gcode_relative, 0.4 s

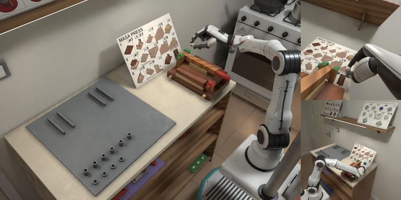R 706 -193 168, 66 38 -65, 69 3 72, 6, tips 21 46 176, 24 82 178, 9 64 89, -14 61 79, -31 59 72. Base. Camera -102 957 1070, 51 -49 -71, -69 -72 1

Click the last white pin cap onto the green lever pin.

G91 G1 X0.1 Y0.7 Z-27.1 A0.6 B-1.9 C-0.2 S0.0
M100 (thumb) 0.9 -5.7 2.8
M100 (index) -1.0 6.7 3.1
